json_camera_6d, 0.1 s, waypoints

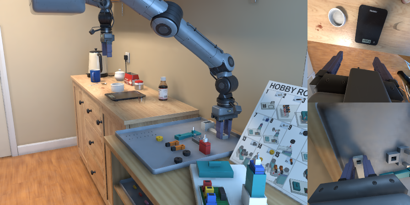R 281 130 1138, 0 96 27, -90 12 -43, 27. L -279 -287 1672, 0 97 26, 42 24 -88, 94. Base. Camera 441, 0 -97 -26
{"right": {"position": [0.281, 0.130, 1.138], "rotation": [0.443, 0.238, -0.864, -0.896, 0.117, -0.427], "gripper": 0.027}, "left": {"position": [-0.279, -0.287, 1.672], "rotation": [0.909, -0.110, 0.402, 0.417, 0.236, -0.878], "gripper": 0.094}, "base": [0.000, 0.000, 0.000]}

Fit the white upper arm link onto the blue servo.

{"right": {"position": [0.280, 0.086, 1.111], "rotation": [0.439, 0.225, -0.870, -0.898, 0.122, -0.422], "gripper": 0.000}, "left": {"position": [-0.279, -0.286, 1.672], "rotation": [0.909, -0.110, 0.402, 0.417, 0.236, -0.878], "gripper": 0.094}, "base": [0.000, 0.000, 0.000]}
